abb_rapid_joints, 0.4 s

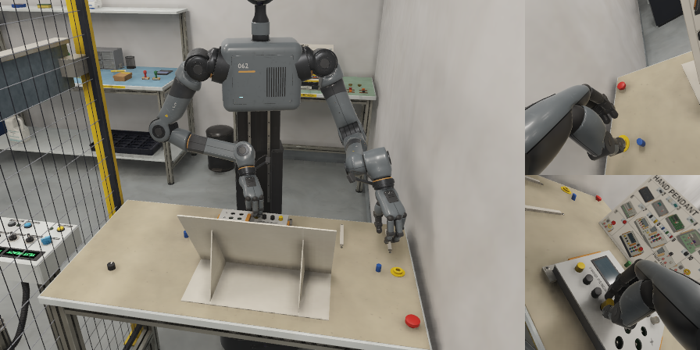R joints -6 37 -69 120 -28 -67 71, 310 -40 59, 0 0 -100, 99 17 0, 5, tips 17 33 123, 24 58 125, 6 51 124, -14 42 56. L joints 9 25 -11 97 8 -68 33, 594 326 140, 0 0 -100, -97 -26 0, 35, tips 17 -21 123, 26 -72 125, 6 -72 125, -13 -40 66. Torso joints 815. Camera 1590 -120 863, -89 7 -45, 8 100 0
T_ROB_R: MoveAbsJ [-6.0,37.4,-69.4,119.7,-28.1,-66.8,71.0], vmax, fine, tool0;
T_ROB_R: g_MoveTo 5.0;
T_ROB_R: Set_thumb [16.8,32.8,123.1];
T_ROB_R: Set_index [24.4,57.6,124.7];
T_ROB_R: Set_middle [5.6,51.0,123.5];
T_ROB_R: Set_ring [-13.5,42.4,56.2];
T_ROB_L: MoveAbsJ [8.7,25.4,-11.2,97.1,7.7,-68.1,33.0], vmax, fine, tool0;
T_ROB_L: g_MoveTo 34.9;
T_ROB_L: Set_thumb [16.7,-21.0,123.4];
T_ROB_L: Set_index [25.8,-72.3,124.5];
T_ROB_L: Set_middle [5.6,-72.5,124.6];
T_ROB_L: Set_ring [-13.1,-40.4,66.4];
Set_torso [815.1];

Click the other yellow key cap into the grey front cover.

T_ROB_R: MoveAbsJ [-5.9,37.0,-69.4,118.1,-28.1,-65.7,71.5], vmax, fine, tool0;
T_ROB_R: g_MoveTo 0.0;
T_ROB_R: Set_thumb [19.2,50.1,117.2];
T_ROB_R: Set_index [23.5,42.6,118.7];
T_ROB_R: Set_middle [5.6,49.0,123.5];
T_ROB_R: Set_ring [-13.4,42.4,56.1];
T_ROB_L: MoveAbsJ [9.0,25.4,-11.2,96.8,7.8,-68.0,33.0], vmax, fine, tool0;
T_ROB_L: g_MoveTo 34.8;
T_ROB_L: Set_thumb [16.8,-21.4,123.4];
T_ROB_L: Set_index [25.7,-72.4,124.5];
T_ROB_L: Set_middle [5.6,-71.8,124.5];
T_ROB_L: Set_ring [-13.2,-40.4,66.4];
